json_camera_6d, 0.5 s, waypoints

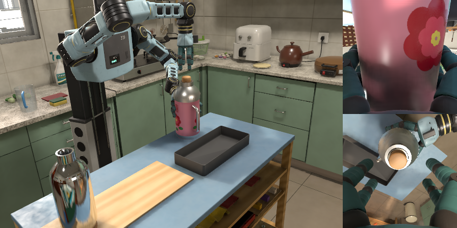R 64 -213 1298, 5 93 38, 16 -38 91, 78, tips 19 -47 131, 19 47 131, -19 47 131, -19 -47 131. L 72 -20 1376, 31 57 -76, 95 -16 27, 106, tips 19 61 131, 19 -61 132, -19 -64 131, -19 63 131. Base. Camera 627, -5 -92 -38
{"right": {"position": [0.064, -0.213, 1.298], "rotation": [-0.987, -0.014, 0.162, 0.155, -0.379, 0.912], "gripper": 0.078, "thumb": [0.019, -0.047, 0.131], "index": [0.019, 0.047, 0.131], "middle": [-0.019, 0.047, 0.131], "ring": [-0.019, -0.047, 0.131]}, "left": {"position": [0.072, -0.020, 1.376], "rotation": [-0.036, 0.805, 0.593, 0.950, -0.157, 0.270], "gripper": 0.106, "thumb": [0.019, 0.061, 0.131], "index": [0.019, -0.061, 0.132], "middle": [-0.019, -0.064, 0.131], "ring": [-0.019, 0.063, 0.131]}, "base": [0.000, 0.000, 0.000]}

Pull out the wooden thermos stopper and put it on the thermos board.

{"right": {"position": [0.063, -0.189, 1.306], "rotation": [-0.994, 0.008, 0.106, 0.095, -0.379, 0.921], "gripper": 0.058, "thumb": [0.019, -0.035, 0.131], "index": [0.019, 0.035, 0.131], "middle": [-0.019, 0.035, 0.131], "ring": [-0.019, -0.035, 0.131]}, "left": {"position": [0.071, -0.020, 1.376], "rotation": [-0.037, 0.805, 0.593, 0.950, -0.156, 0.271], "gripper": 0.091, "thumb": [0.019, 0.033, 0.134], "index": [0.019, -0.020, 0.134], "middle": [-0.019, -0.020, 0.134], "ring": [-0.019, 0.018, 0.133]}, "base": [0.000, 0.000, 0.000]}
